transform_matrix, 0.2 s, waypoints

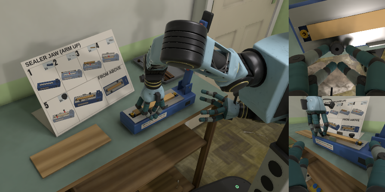R 205 196 93, 56 83 -2, 83 -56 1, 112, tips 19 -66 131, 19 66 131, -19 66 131, -19 -66 131. L 244 406 83, -1 0 -100, 6 -100 0, 28, tips 18 23 131, 19 -22 131, -19 -8 131, -19 8 131. Base. Camera -430 750 757, 71 -33 -62, -39 -92 4
right matrix: 0.003 0.831 0.557 0.205 0.016 -0.557 0.830 0.196 1.000 0.006 -0.015 0.093; gripper: 0.112; thumb: 0.019 -0.066 0.131; index: 0.019 0.066 0.131; middle: -0.019 0.066 0.131; ring: -0.019 -0.066 0.131
left matrix: 0.998 0.060 -0.005 0.244 0.060 -0.998 -0.003 0.406 -0.006 0.002 -1.000 0.083; gripper: 0.028; thumb: 0.018 0.023 0.131; index: 0.019 -0.022 0.131; middle: -0.019 -0.008 0.131; ring: -0.019 0.008 0.131
base: 0.000 0.000 0.000

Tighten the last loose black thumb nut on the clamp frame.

right matrix: 0.003 0.831 0.557 0.205 0.016 -0.557 0.831 0.196 1.000 0.006 -0.015 0.093
left matrix: 0.998 0.060 -0.005 0.244 0.060 -0.998 -0.003 0.406 -0.005 0.002 -1.000 0.083; gripper: 0.026; thumb: 0.018 0.022 0.131; index: 0.019 -0.019 0.131; middle: -0.019 -0.006 0.131; ring: -0.019 0.007 0.131
